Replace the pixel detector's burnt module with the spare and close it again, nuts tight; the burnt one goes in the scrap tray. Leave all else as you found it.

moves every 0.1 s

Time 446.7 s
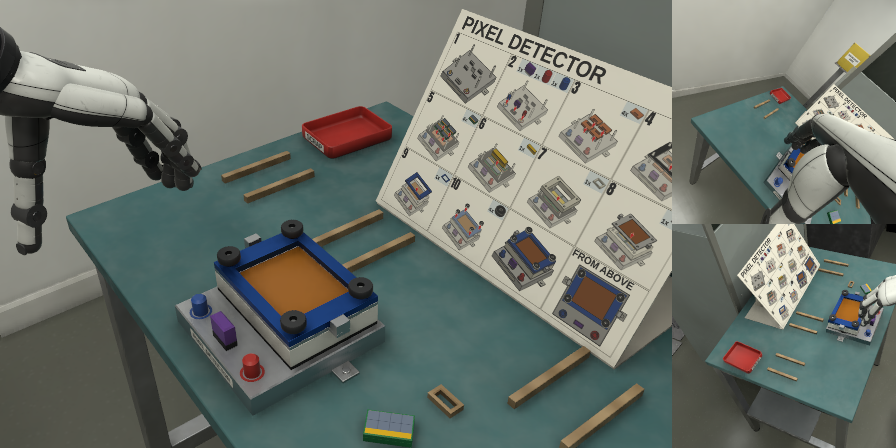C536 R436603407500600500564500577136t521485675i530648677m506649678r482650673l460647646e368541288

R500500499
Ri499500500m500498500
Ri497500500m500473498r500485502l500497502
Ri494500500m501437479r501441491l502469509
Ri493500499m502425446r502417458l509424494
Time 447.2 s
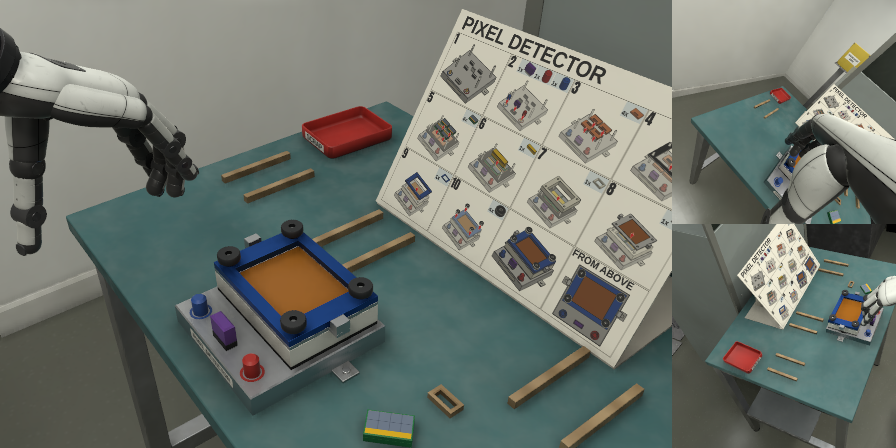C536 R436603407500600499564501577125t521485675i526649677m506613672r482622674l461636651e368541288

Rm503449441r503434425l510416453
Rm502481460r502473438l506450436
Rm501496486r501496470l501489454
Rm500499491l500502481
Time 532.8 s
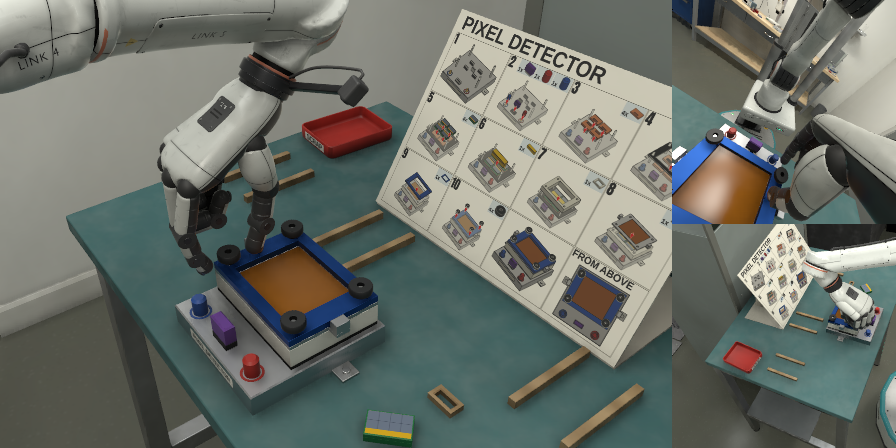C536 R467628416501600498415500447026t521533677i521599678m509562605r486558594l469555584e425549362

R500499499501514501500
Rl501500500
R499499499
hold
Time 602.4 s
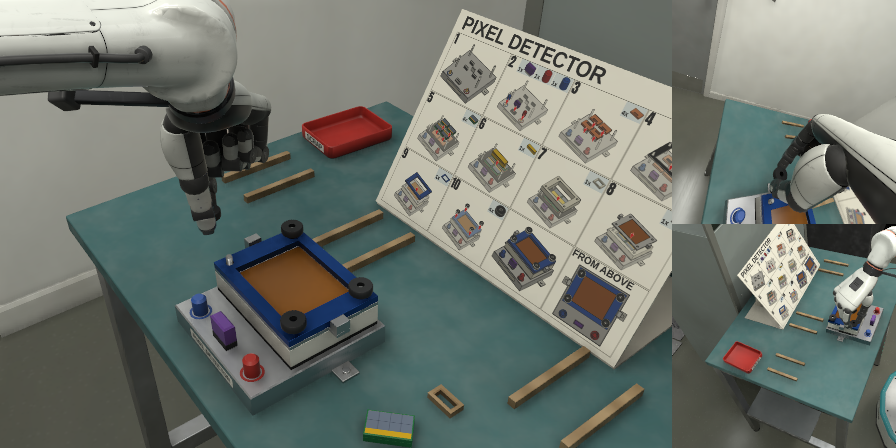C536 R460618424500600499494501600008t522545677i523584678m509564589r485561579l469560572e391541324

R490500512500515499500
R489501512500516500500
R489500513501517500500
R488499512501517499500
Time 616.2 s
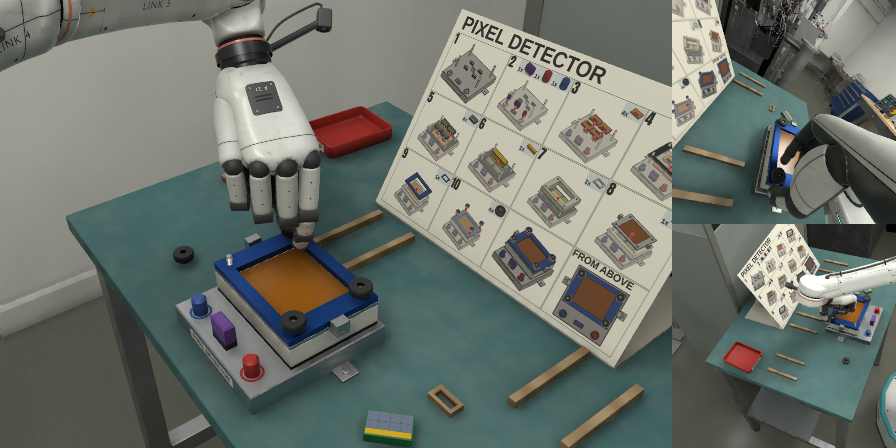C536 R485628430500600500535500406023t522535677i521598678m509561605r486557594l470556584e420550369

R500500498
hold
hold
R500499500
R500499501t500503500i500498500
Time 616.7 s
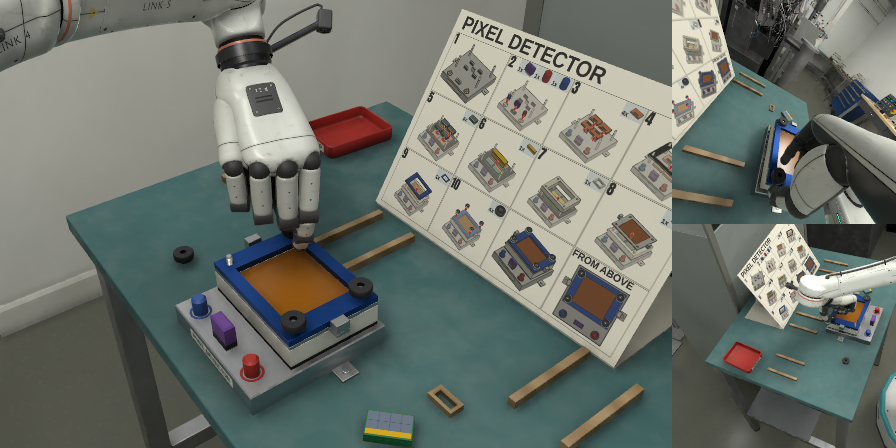C536 R485628429500600500535500406023t522535677i521598678m509561605r486557594l470556584e420550369

Rt500505500i500495500
hold
R499500499t500504500i500495500
Rt499504500i500495500
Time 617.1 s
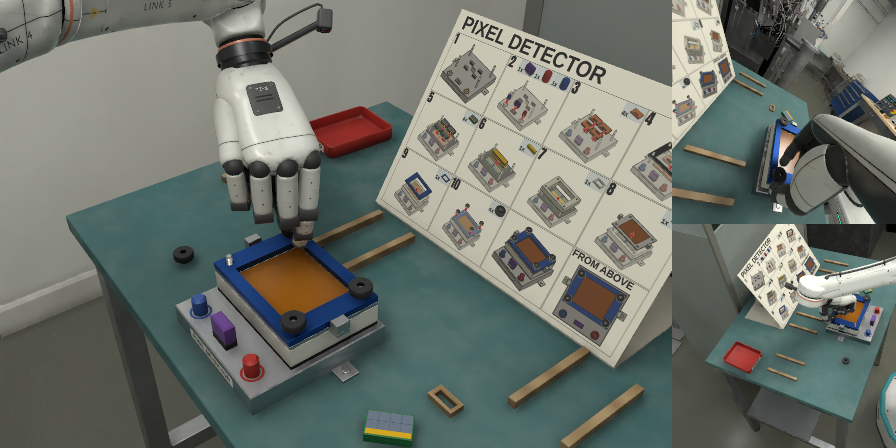C536 R485628430500600500535500406015t522541677i522594678m509561605r486557594l470556584e420550369

Rt499504500i500495500
Rt499504500i500495500
Rt500499500i500495500
Rt500501500i500499500
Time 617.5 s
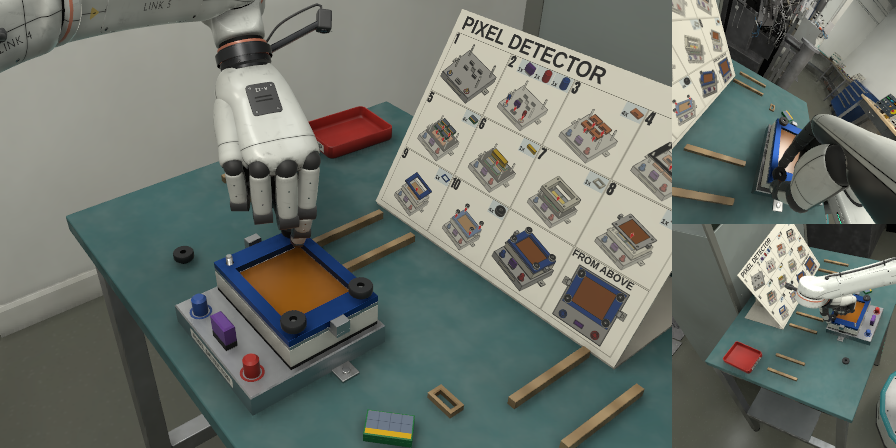C536 R485628430500600500535500406011t521543677i522588679m509562605r486557594l470556584e420550369

Rt501507498i501493498m500500499r500500499l500500499
R500499499t501515496i502487496m500500496r500500496l500500496
Rt502518494i503483494m500500495
R500499499500499500500t501517495m500500495r500500496l501501496
R500498499500493500500t501517495i502483495m500500496r500500496l501501496
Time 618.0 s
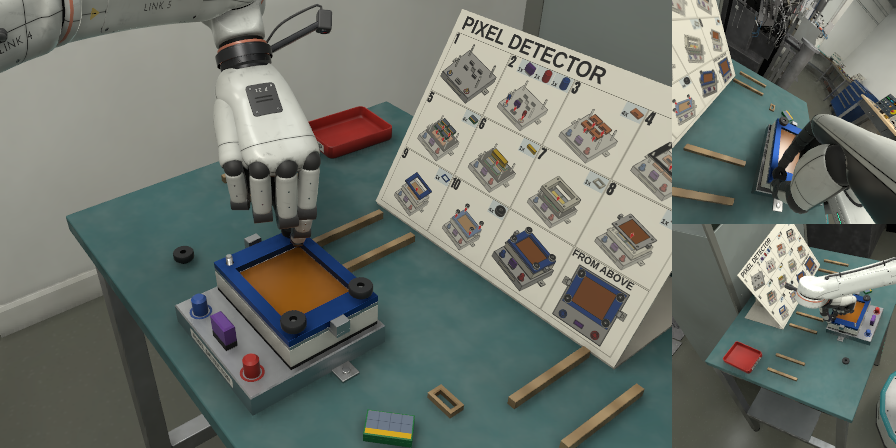C536 R485628430500600500535500406008t521545676i523587678m509562600r486557589l470556580e420550369

R500498498500488500500m500500496r500500496
R500498498501486500500m500500496r500501496l500501497
R500499499501485500500t501513496i502489496m500500496r500501496l500501497
R500499499500484500500t502515496i502487496m500500496r500501496l500501497
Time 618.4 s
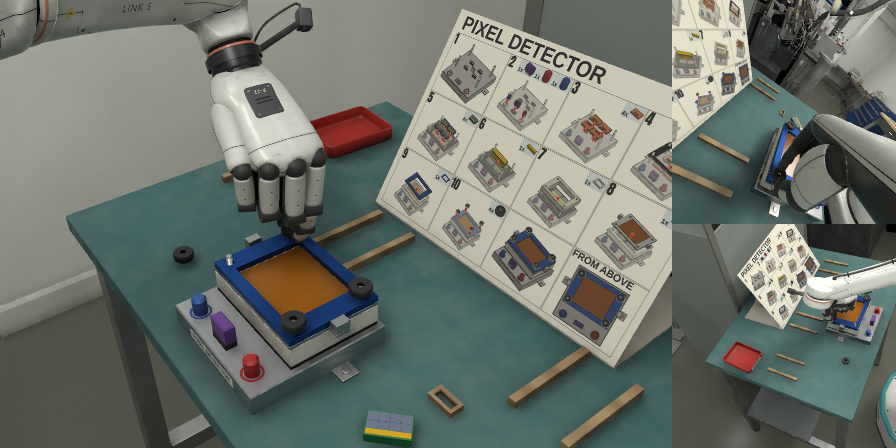C536 R485628430499600500554501416003t521548675i522583677m509562595r486558584l470558576e416547364

R500499500500485499500m500500496r499501496l500501497
R499499499500486499500m500501496r499501497l499501498
R499499499500485500500t503514496i502487495r500502498l499501499
R500499498500480500500t502515496i502485495m500502498r500502499
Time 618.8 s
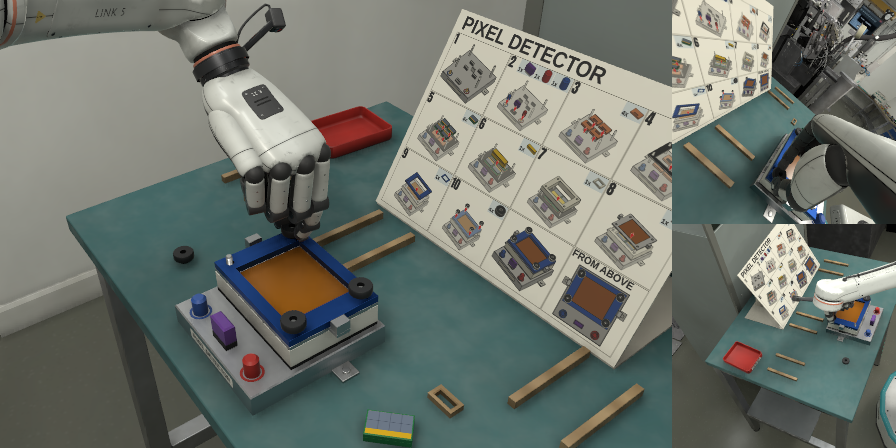C536 R485628430500600500572500430003t521549676i522583677m509563590r486560580l469559573e413545358

R500499498501474500500
R500499498501472500500
R500499499501471500500
R500499499501471499500
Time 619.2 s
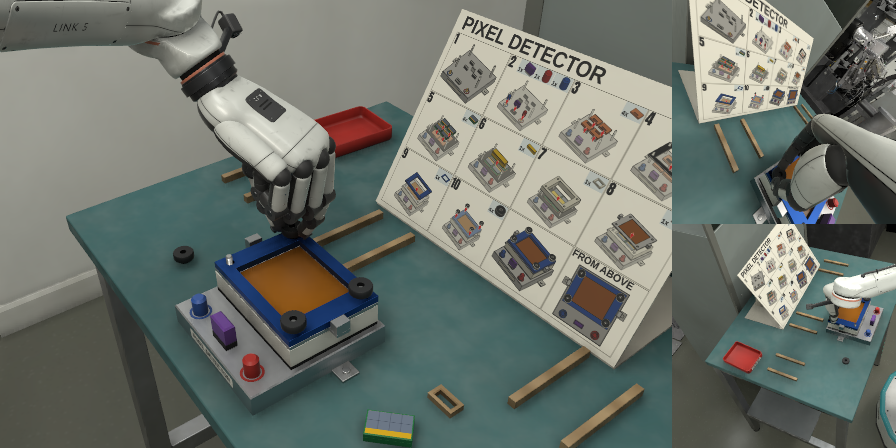C536 R485628430499600499592501460004t522548676i522583677m509564589r486561579l469559573e407541347

R501499499501471499500
R501499499501472500500t501516495
R501499499501471500500
R501499498501471500500
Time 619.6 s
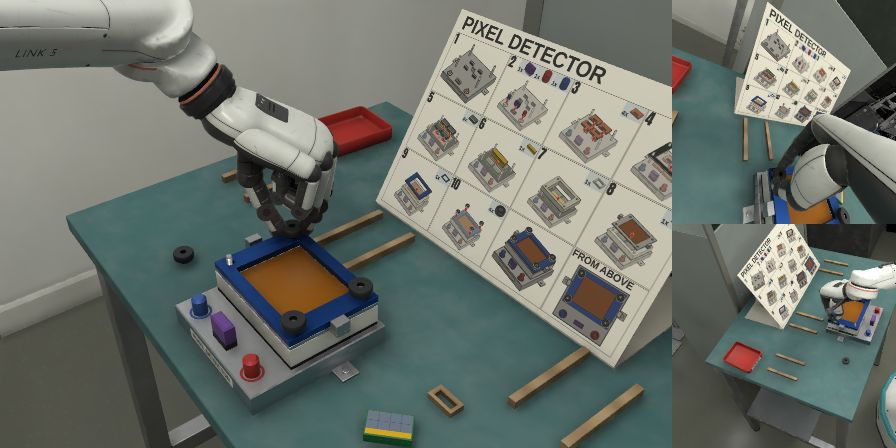C536 R485628431499600499600501510004t521548676i522583677m509564589r485561579l469559573e402540335

R501499498501472500500
R500499498501472500500
R500499498501473500500
R500499498502475500500
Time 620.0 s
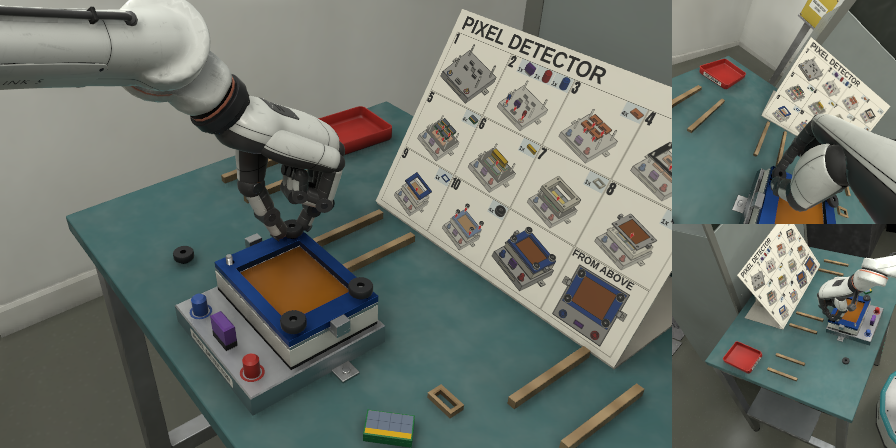C536 R485628430500600498589501546004t522549676i522583677m509564589r485561579l469559573e398540329

R501499497502477500500
R501499497501478500500
R500499498501479500500
R500500498501479501500
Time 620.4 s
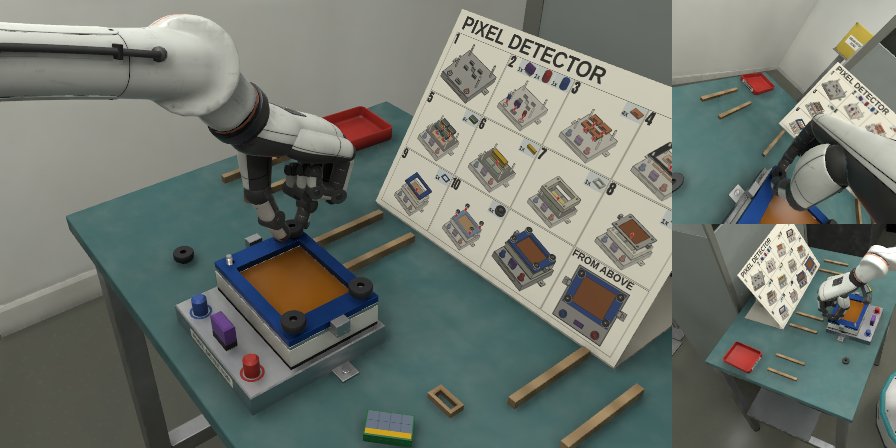C536 R485628430501600499564500577004t523549676i522584678m509564589r485561579l469559573e397540329

R500500498500478501500
R501500499500478501500
R501500499501477501500
R501500499501474501500i503483495
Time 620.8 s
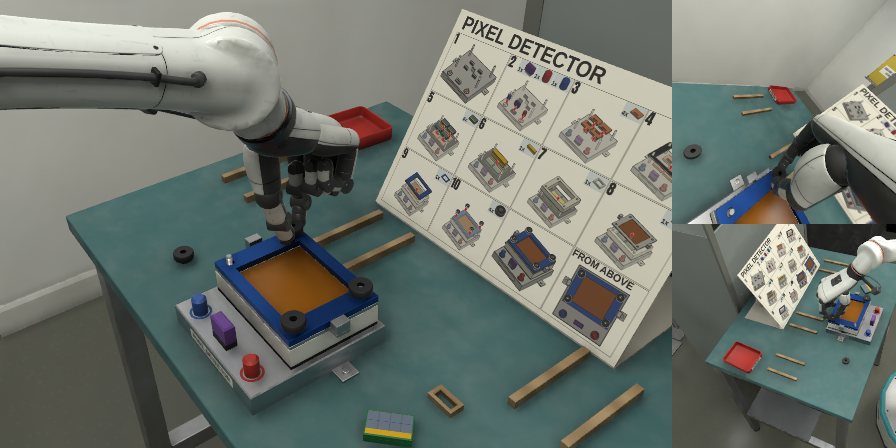C536 R485628430501600499539501592004t522549676i522584678m509564589r486561579l469559573e401540332

R500500499500472501500
R500500499500471501500
R500500500500471502500
R500500500500471502500
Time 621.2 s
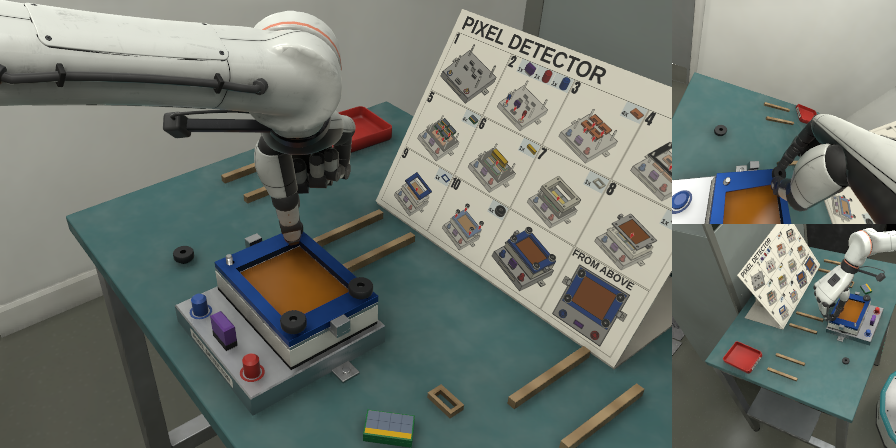C536 R484628430502600500491501600004t522549676i523584678m509564589r485561579l469559573e410540339

R500500499500473502500
R500500499499478502500
R500500499499484502500
R500500499499492501500
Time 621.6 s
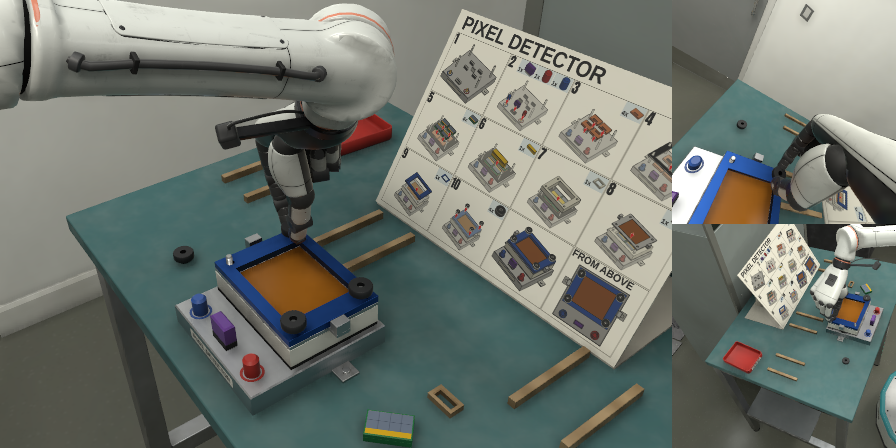C536 R484628430501600500459501591004t522549676i523584678m509564589r485561579l469559573e419543345

hold
hold
R500499499500500501500t501511497i502488496
Rt500503499i500497499
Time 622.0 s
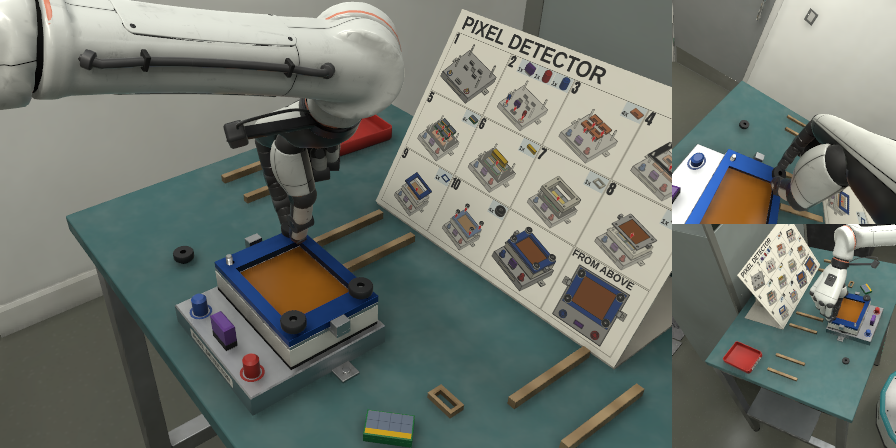C536 R484628430501600500458501591004t522549676i523584678m509564589r485561579l469559573e420543345

R500500499t500499500i500501500
Rt500499500i500501500
Rt500498500i500501500
Rt500498500i500502500
Rt500493500i499507499m500499503r500499503l500499502
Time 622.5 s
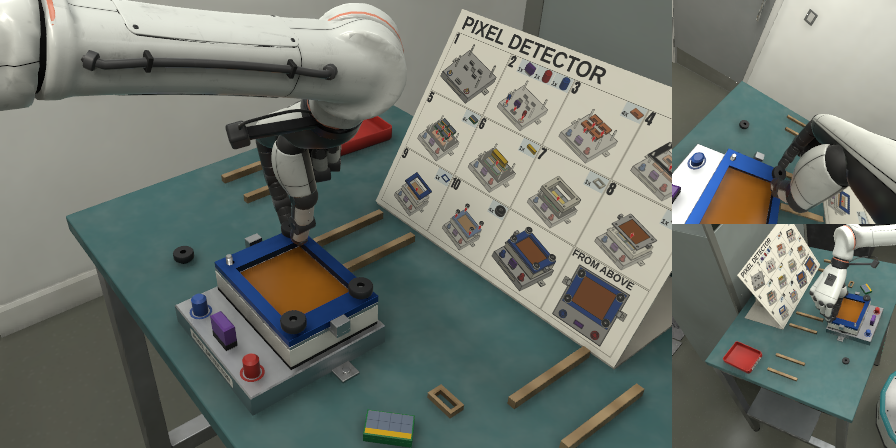C536 R485628430500600500458501591008t522546676i522587678m509564589r485561579l469559573e420543346

Rt500490500i499511499m500498509r500498507l500498506
Ri499508500m500497511r500498507l501497508
Rt500496501m500499510r500499508l501498508
R499499499500502500500m500500507r500498507
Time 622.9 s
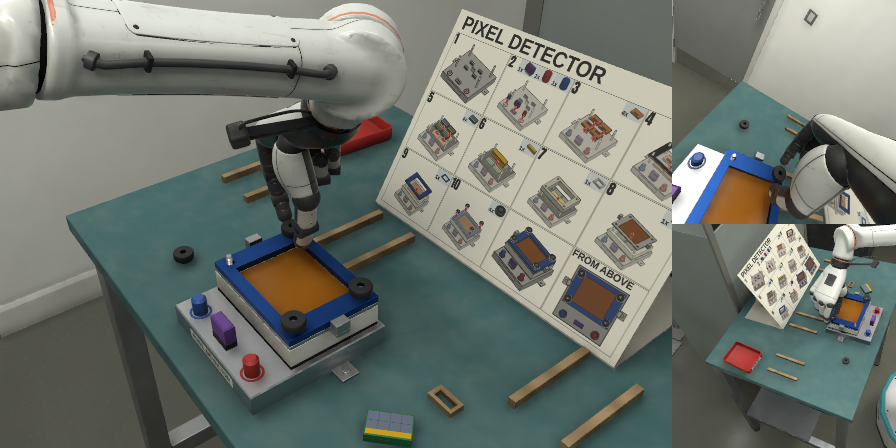C536 R485628430500600499458501591021t522537676i521597678m509561600r486559588l470556581e420543346

R499499499500511500500i500499500m500500503r500499506l500500503
R499498499500521500500m499500503r500499503
R499498499500529499500
R499499499501533499500
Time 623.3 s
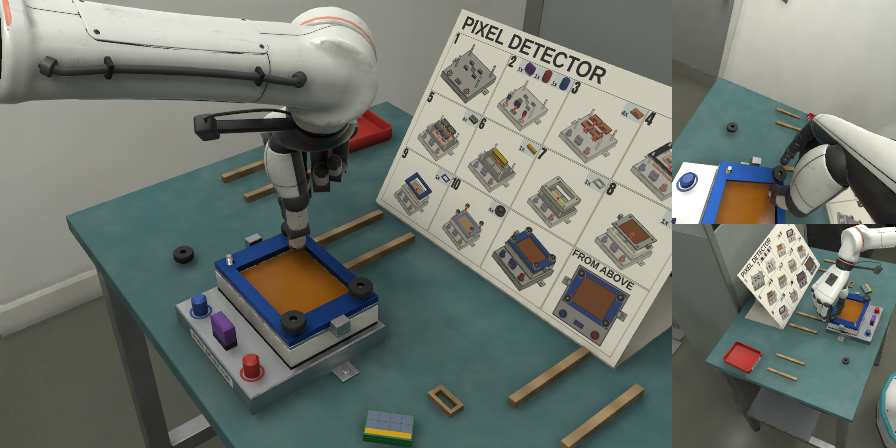C536 R484628430499600498485501599021t522537677i521597678m509561605r486557593l470556584e413541341

R499499499501533499500
R500498499501529498500
R500498500501526498500
R499499499500526498500
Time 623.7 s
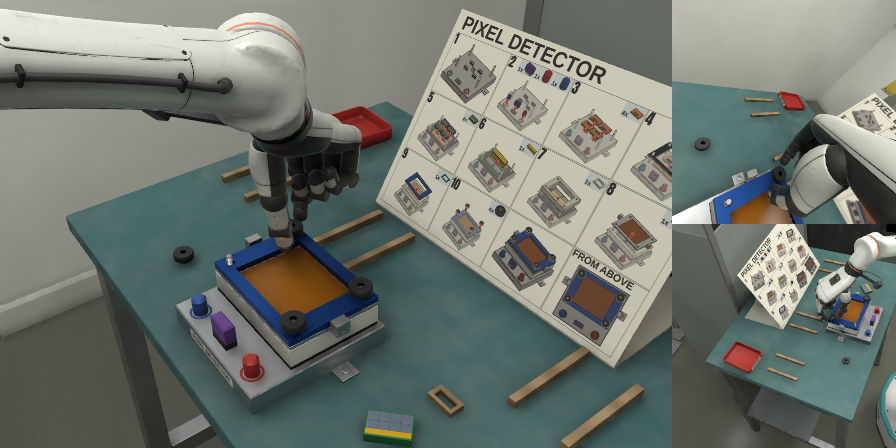C536 R485628430499600499526501597021t522537677i521597678m508561605r486557594l470556584e402540334

R499499499500525499500
R500498500500523499500
R500499500500522499500
R500499500500521498500
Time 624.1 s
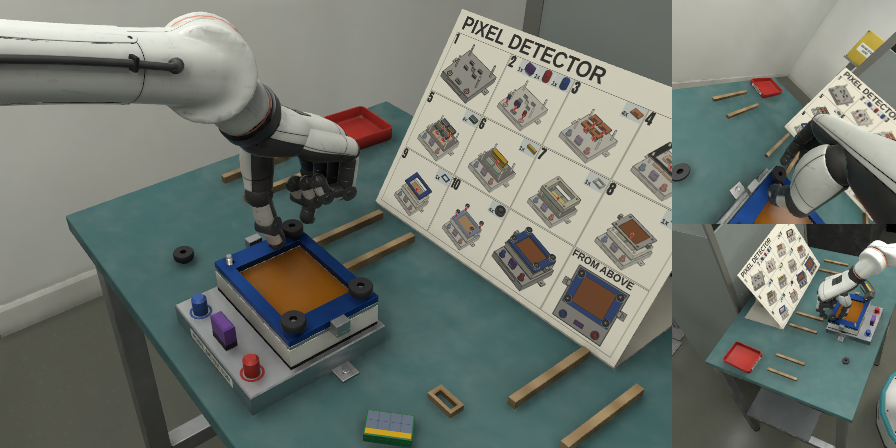C536 R484628430499600500562501578021t522536677i521597678m508561605r486557594l470556584e398540330

R499500499500522499500
R500499500499522499500
R500500500499523499500
R500500500499524499500
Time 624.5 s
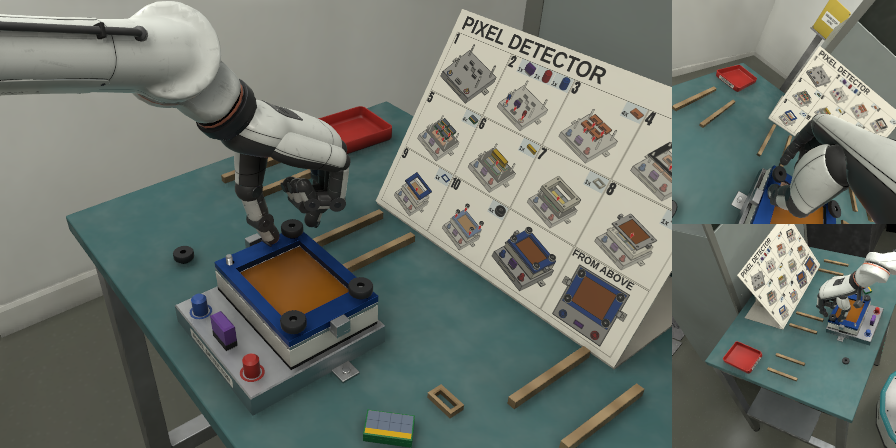C536 R484628430499600500585501553021t521536677i522597678m509561605r486557594l469556584e397540329

R500499500499525499500
R501499500499531499500
R501500499499537499500
R501500500499542499500
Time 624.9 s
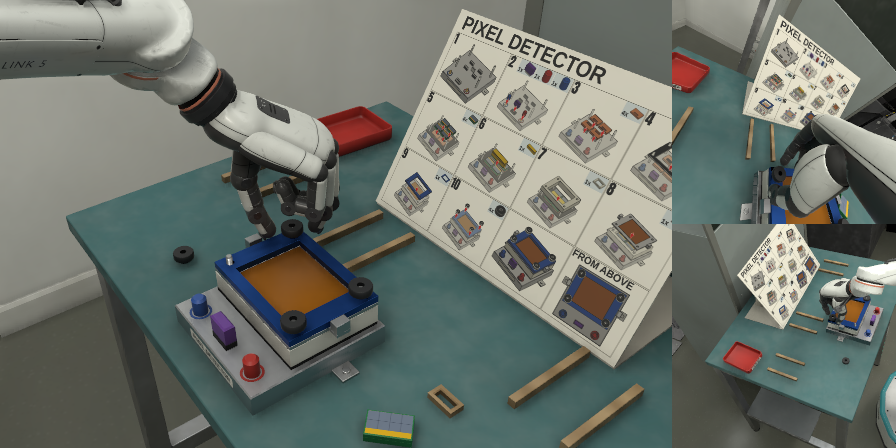C536 R485628430499600501599501516021t522537677i521597678m508561605r486557594l470556584e401540334

R501500500499546500500
R501500500499547500500
R500500500498547500500
R500500500498548501500
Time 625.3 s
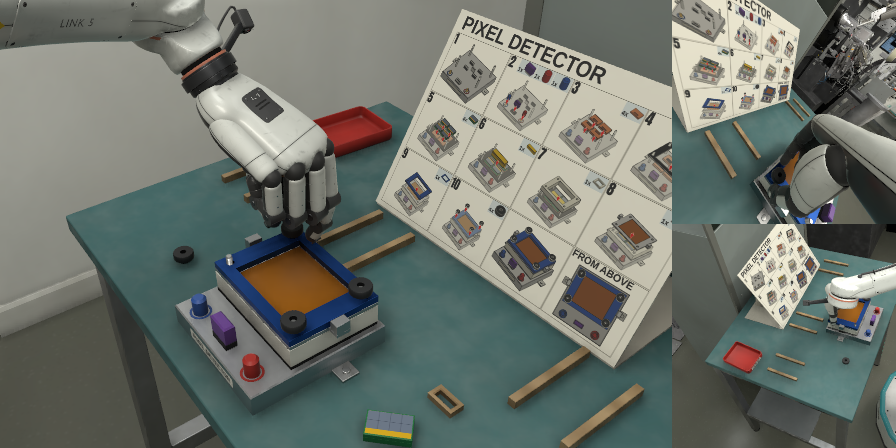C536 R485627430501600502586501449021t522537677i521597678m508561605r486557594l470556584e410543353

R500500500499548501500
R500501500499541501500
R501502500499531502500
R501502499499518502500
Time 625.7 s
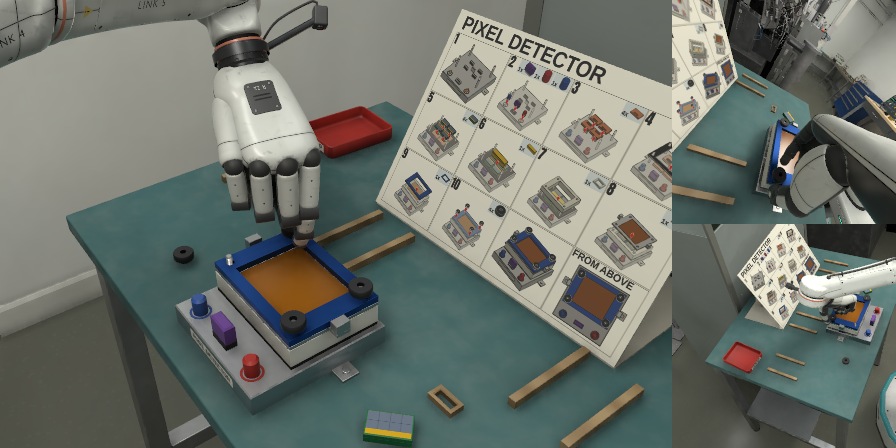C536 R485627430501600501533501405021t522537677i521597678m508561605r486557594l470556584e420550369

R501501499499507501500
hold
R499499499t500502500i500499500
Rt500506500i500495500
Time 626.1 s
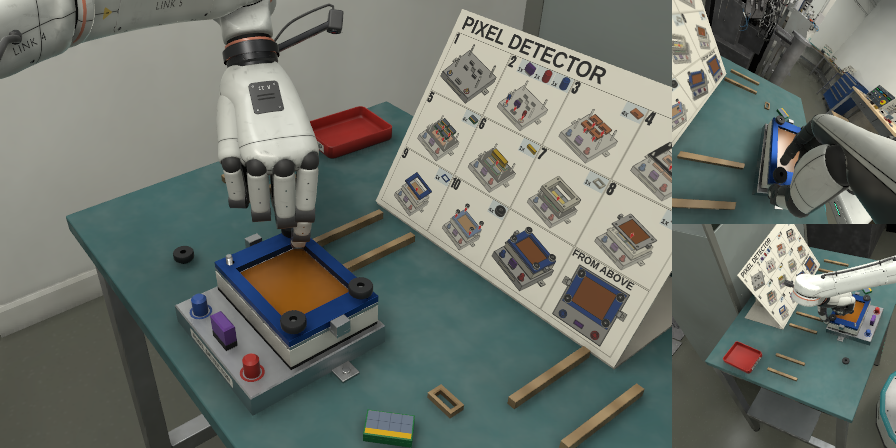C536 R485628430500600500526500404020t522537677i521596678m508561605r486557594l470556584e421551371

Ri500495500
Rt499506500i500495500
Rt500505500i501495500
Rt500505500i501495500
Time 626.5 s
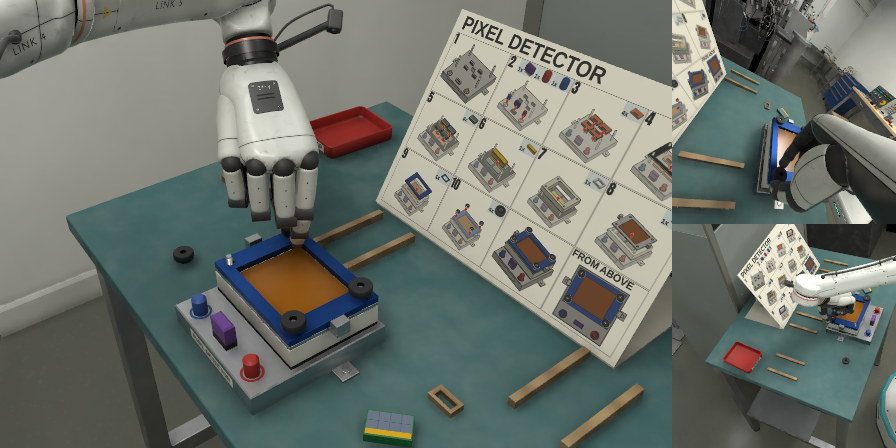C536 R485628430500600500527500404012t521543677i521591678m508561605r486557594l470556584e421552371

Rt500500499i501495500
Rt500504499i500497499
Rt500508498i500494498m500500497r500501498l500500498
Rt501512497i501491497m501499495r500500496l501500496
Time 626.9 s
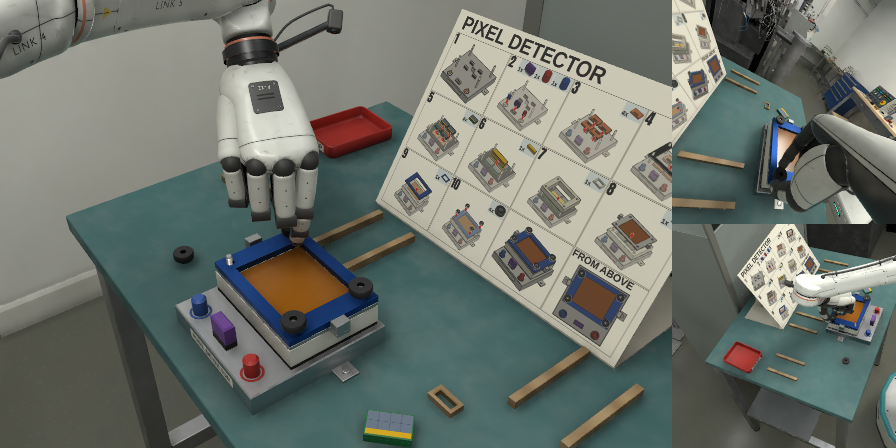C536 R485628430500600500527500404009t521544677i522588678m508562604r486557592l470556583e421552371

Rt501512497m501500495r500500496
R500499499500496500500t501512497i501490497m500500495r500500496l501501496
R500499499500489500500m500500495r500501496l501501497
R500499498501480500500m500500496r500501496l500501497
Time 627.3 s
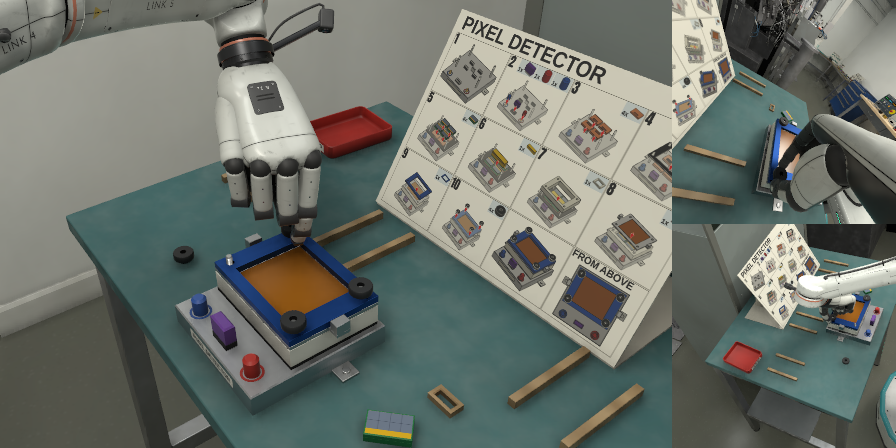C536 R485628430500600500538500407008t522545677i522588678m509561597r486558587l471557578e420550370

R500499498501474500500m500500496r500501496l500501497
R500498498500470499500i501492498m500500496r500501496l500501497
R500498498500469499500m500500496r500501496l500501497
R500498498500469499500m500501496r500501497l500501497
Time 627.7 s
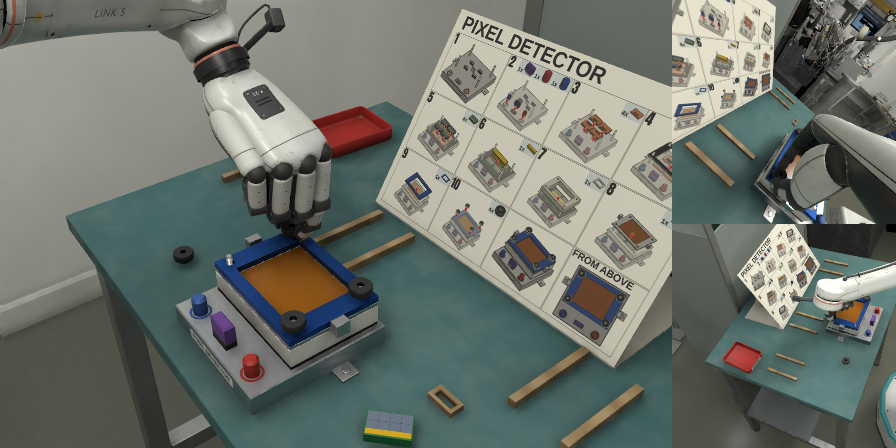C536 R485628430499600500575500433004t522548676i522584677m509562592r486559581l470558574e413545359

R500498498501469499500r500502497
R500498498501469500500m500502498l499501499
R500497498501469500500
R501498499501470499500
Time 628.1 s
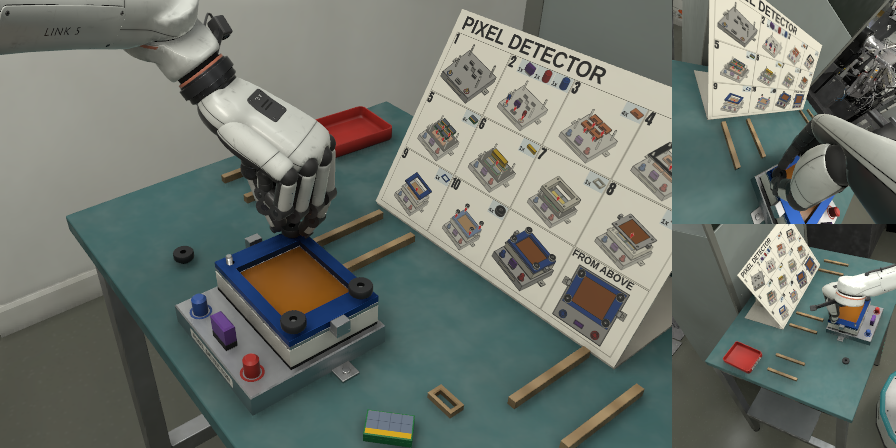C536 R485628430499600499597501475005t522548676i522584677m509564589r486561579l469559572e407541345

R500498498501469499500
R500498498501469500500
R500498499501470500500
R500498499501470499500
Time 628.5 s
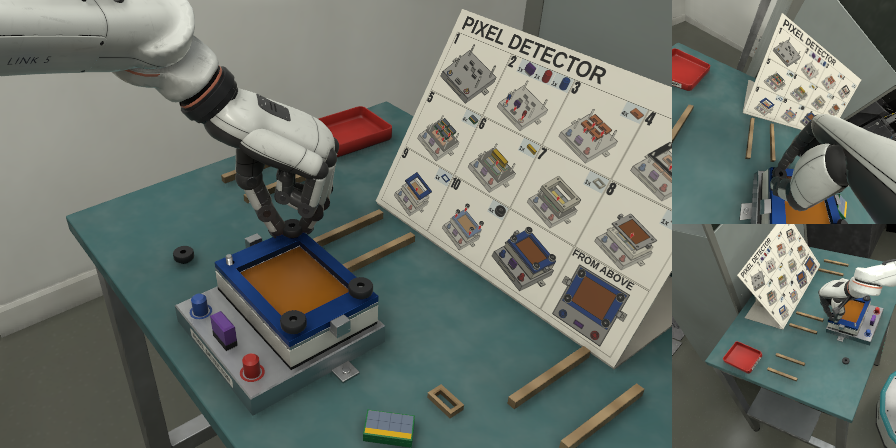C536 R485628431499600498598501522004t522548676i522584677m509564589r486561579l469559572e401540334

R500499498502469500500
R500499498502471500500
R501498499501475500500i501492498
R501499499501476500500
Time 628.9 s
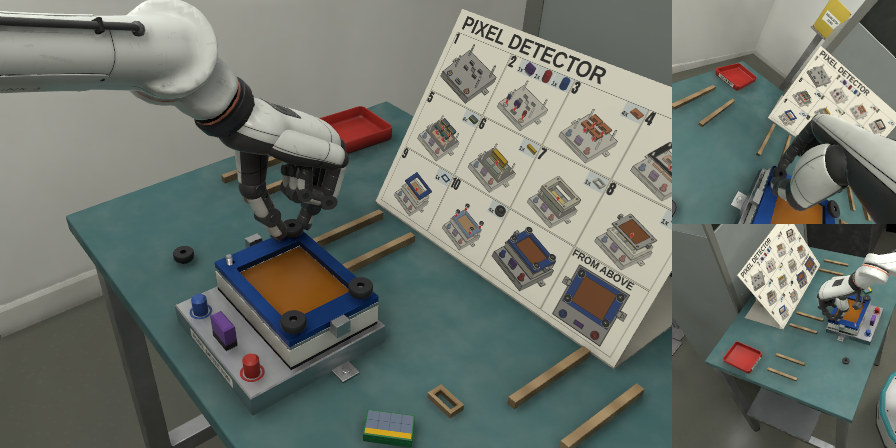C536 R484628430500600498580501560004t522548676i522585677m509564589r486561579l469559572e398540329

R501499499502477500500
R501499498501478500500
R501499499501479501500
R501499499501478501500
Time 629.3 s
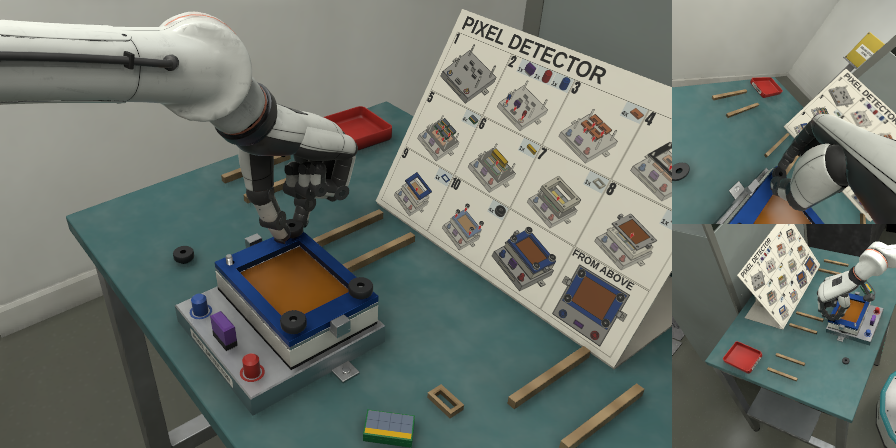C536 R484628430501600499555501583004t523548676i522585678m509564589r486561579l469559572e398540330

R501499498501478501500
R501499498501477501500
R501499499501474501500
R501499499500472501500
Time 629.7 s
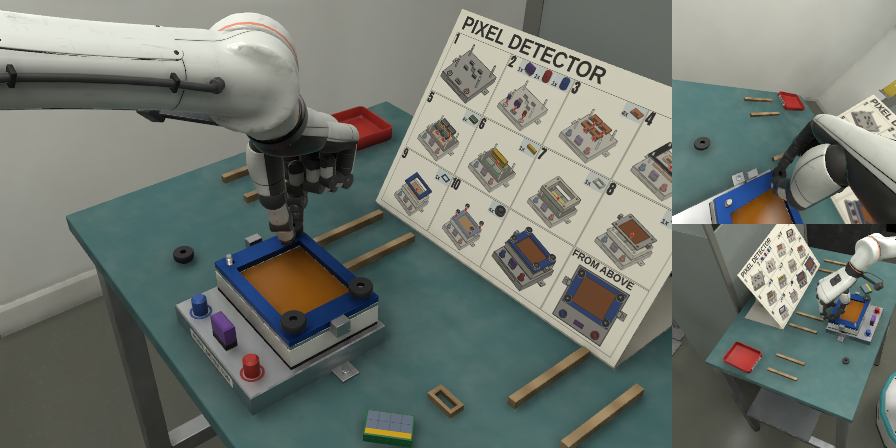C536 R484628430501600499520500598004t523549676i522585678m509564589r486561579l469559572e402540334

R501499499500470501500t498508498
R501499499500470501500
R501499498500470501500
R501499498500472502500
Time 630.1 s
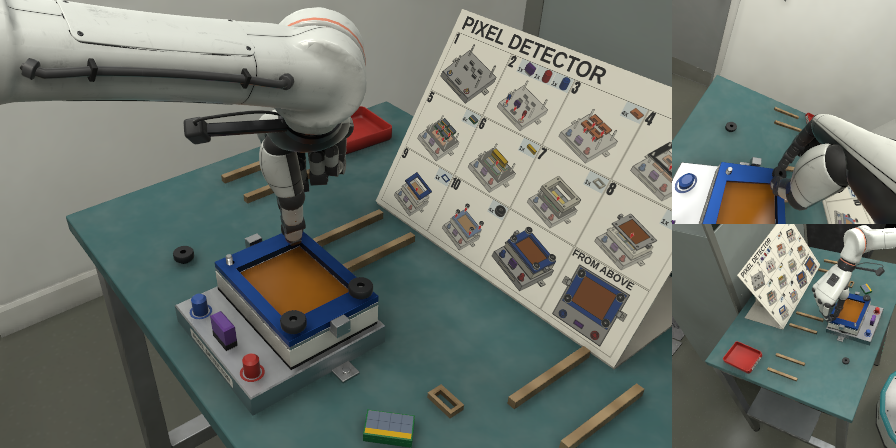C536 R484628430502600500475501597004t522549676i522586678m509564589r486561579l469559572e412541341

R501499499500478502500
R501499499499484501500
R501499499499493501500
hold
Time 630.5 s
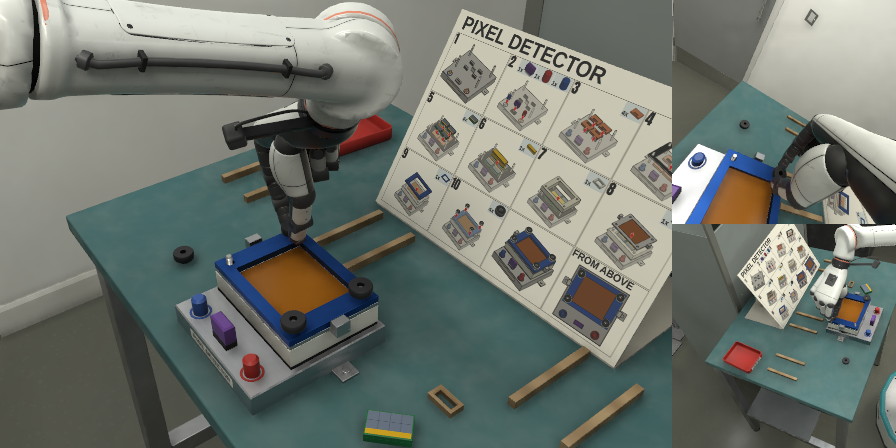C536 R484628430501600500457501590004t522549676i522586678m509564589r486561579l469559572e419543345

hold
Rt499504499i501494498
Rt500501500i500499500
Rt500499500i500501500
Rt500498500i500501500
Rt500498500i500501500
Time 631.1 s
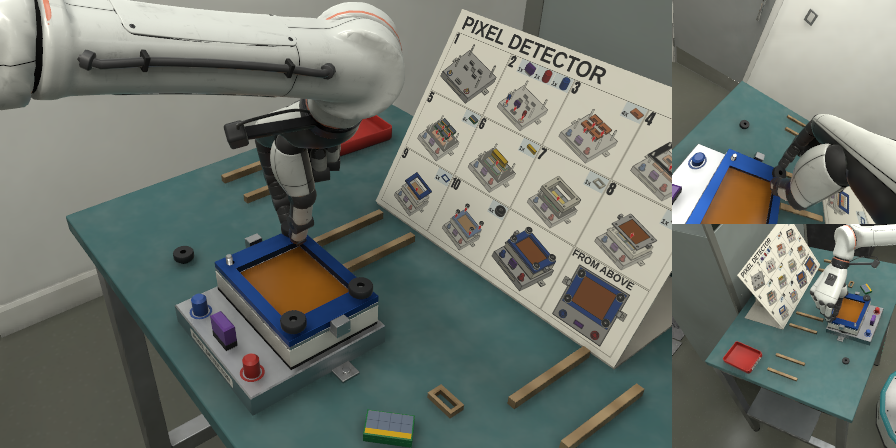C536 R485627430501600500458501591007t523548676i522588678m509564589r486561579l469559572e420543345

Rt500497500i500502500
Rt499492500i499507500m500499505r500499502l501498503
Rt499491500i499509499m500499508r500499505l501497504
Rt500493500i500506500m500499508r500495507l501496505
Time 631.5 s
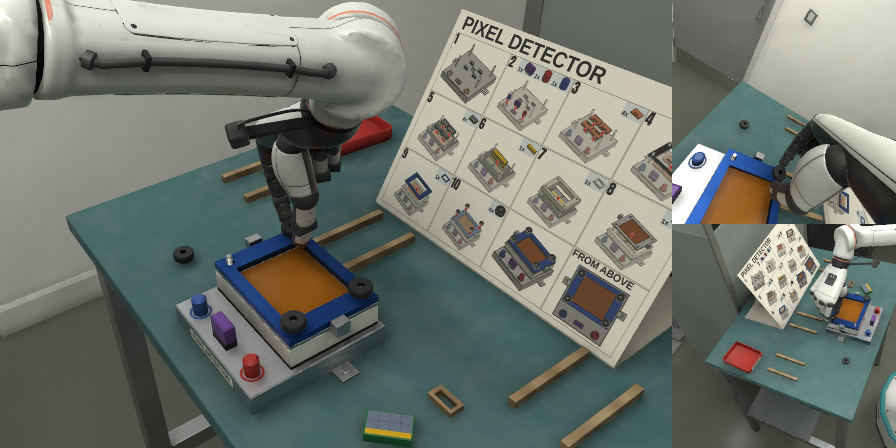C536 R485627430501600500458501591015t522542676i521593678m509563592r486560581l470558574e420543345

Rt500496500i500502500m499500508r500498509l500498507
Rm499499508r500499508l500499507
Rm500500503r500501506
R499499499500503500500m500500503r500500503l500500503
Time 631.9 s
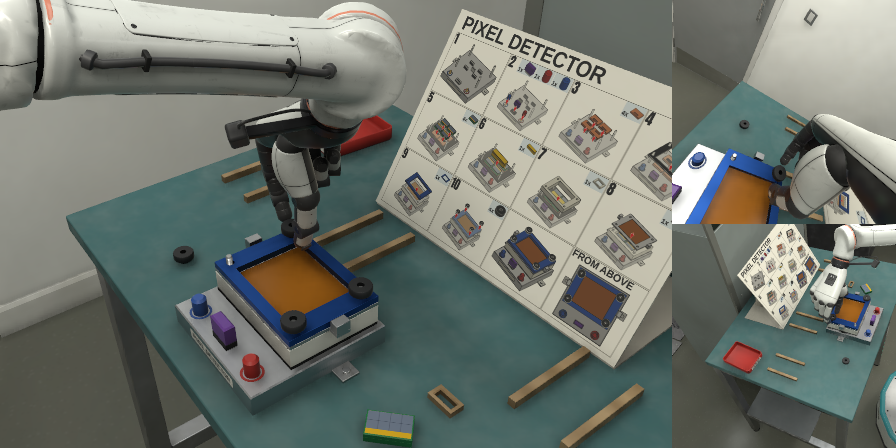C536 R485627430501600499458501591021t522537676i521597678m509562603r486557592l470555583e420543345

R500499499500513500500
R500499499500523500500
R499499499500530499500m500500501
R499499499501534499500
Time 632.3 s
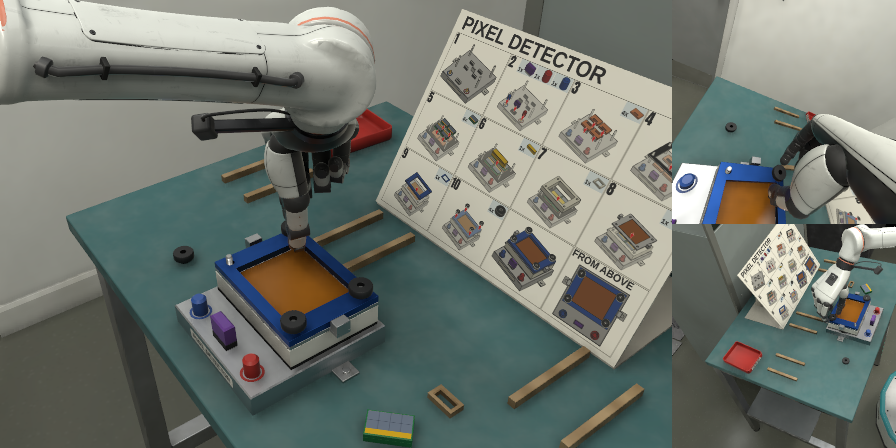C536 R485628430500600498487502599022t522537676i521597678m509562605r486557593l470555585e412541340

R499498499501533499500
R499499499501529498500
R499499499501526498500
R499499499500525499500
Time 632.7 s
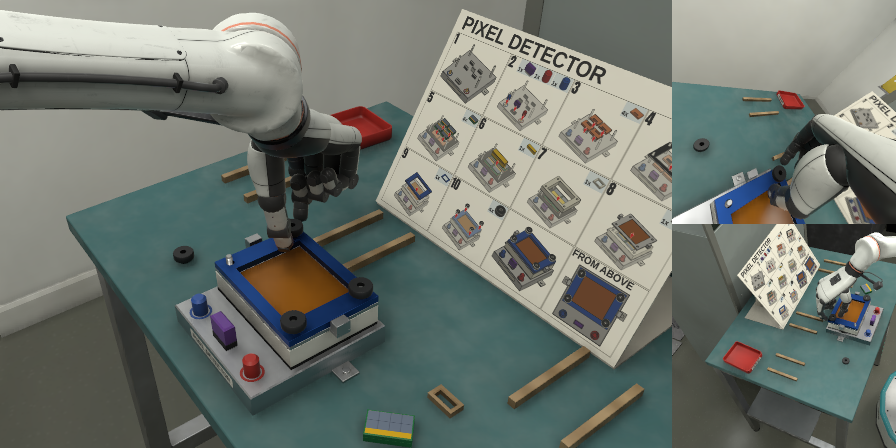C536 R484628430499600500532501595021t522536676i521597678m509562605r486557593l470555585e402540333

R500499499500524499500
R500498500500523498500
R500499500500522498500
R500499500500521499500
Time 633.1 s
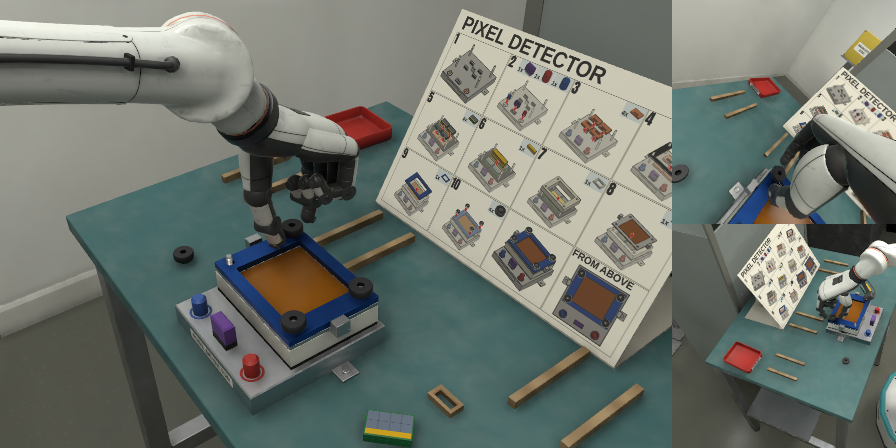C536 R485627430499600500560501580021t522537676i521597678m509562605r486557593l470555585e397540329

R500499499499522499500
R500499499499522499500
R500499500500523499500
R500500500499523499500
